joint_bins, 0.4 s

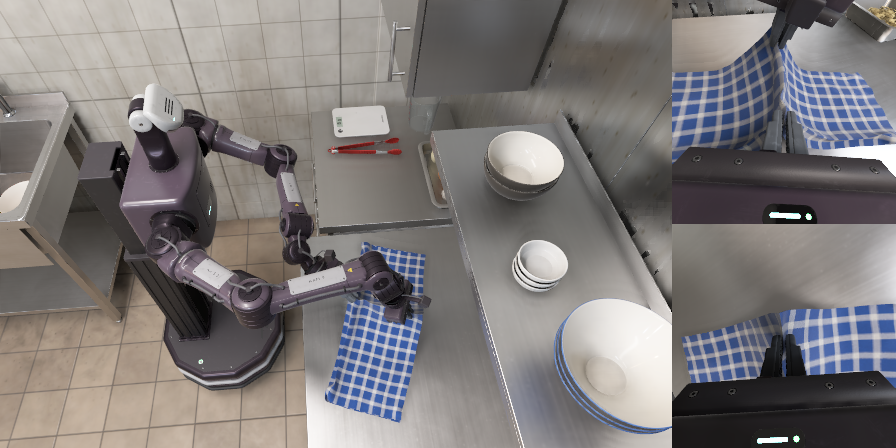R joints 102 44 -101 59 -69 5 -50, 693 -362 961, 39 4 -92, -35 -92 -19, 5. L joints 71 -11 -81 75 -34 -57 -75, 540 -297 960, 72 -45 -53, -49 -87 7, 5. Torso joints 668. Camera 463 -914 2172, 3 59 -81, 100 -8 -2

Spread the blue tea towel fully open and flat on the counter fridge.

141 134 152 122 123 142 149 0 142 144 172 140 82 150 122 14 128
